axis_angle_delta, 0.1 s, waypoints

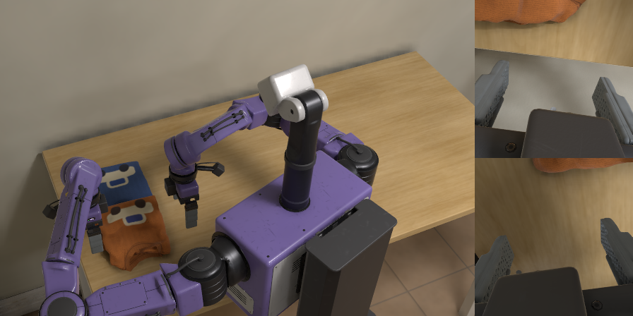R 338 83 147, 0 0 -100, 93 -36 0, 94. L 425 307 147, 0 0 -100, -93 36 0, 91. Base. Camera -578 780 1466, 51 -49 -70, -67 -74 3

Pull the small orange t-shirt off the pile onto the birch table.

right position: 0.2 0.8 -0.9; rotation: 0.60 -0.79 -0.13 0.4; gripper: 8.3
left position: -0.3 -0.5 -0.9; rotation: 0.62 -0.77 0.17 0.2; gripper: 8.2
base: 0.0 0.0 0.0
